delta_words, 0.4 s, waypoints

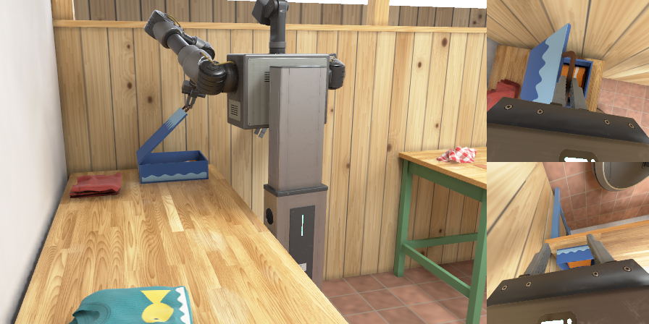R 80 404 2247, -41 91 -7, 25 4 -97, 70. L -257 250 2148, -33 84 43, 94 24 25, 10. Base. Camera 590, 0 24 97, 100 0 0

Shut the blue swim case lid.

R right 1 up 1 near 1 tipaway 0 close 1 L right 34 down 37 away 7 tipleft 1 close 5 B500500500
